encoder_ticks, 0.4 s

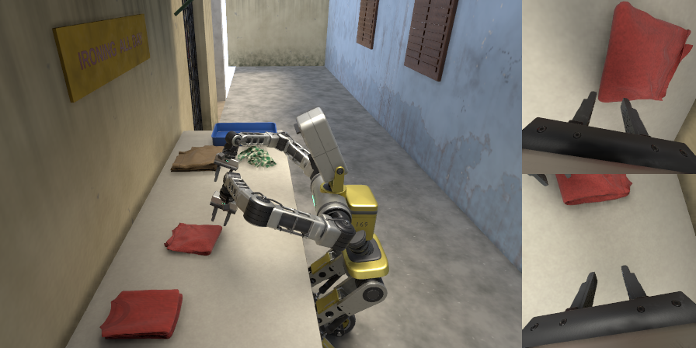R joints 113 53 -94 91 -77 83 -43, 517 -244 141, 29 22 -93, 95 -16 26, 44. L joints 113 11 -104 86 -82 75 154, 501 -15 73, 31 -5 -95, 94 -16 31, 44. Torso joints 232. Base. Camera 286 1227 923, 3 -89 -45, -100 -3 -1
3336,2656,977,3086,1176,2989,1555,44,3339,2171,862,3022,1109,2896,3798,44,232,0,0,2048

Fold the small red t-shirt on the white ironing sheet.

3336,2655,976,3085,1176,2989,1554,44,3326,2162,861,3006,1118,2900,3789,44,232,0,0,2048
